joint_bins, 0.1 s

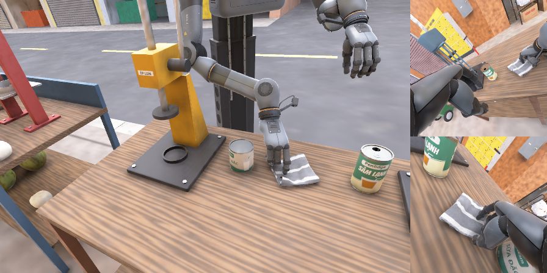R joints 12 16 -39 77 -17 -57 69, 571 -151 16, 4 0 -100, 95 -31 4, 16, tips 15 31 122, 27 88 125, 6 39 105, -12 37 102. L joints 5 39 -32 128 15 -67 32, 508 130 233, 12 -5 -99, -93 33 -13, 40, tips 17 -18 124, 26 -75 125, 6 -75 125, -15 -75 121. Torso joints 706. Camera 1048 -492 502, -81 20 -55, 30 95 -10

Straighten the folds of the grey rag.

128 128 128 128 128 128 128 19 128 128 128 128 128 128 128 128 128 128 128 128 128 128 128 128 128 128 128 107 128 128 128 128 128 128 128 128 128 128 128 128 128
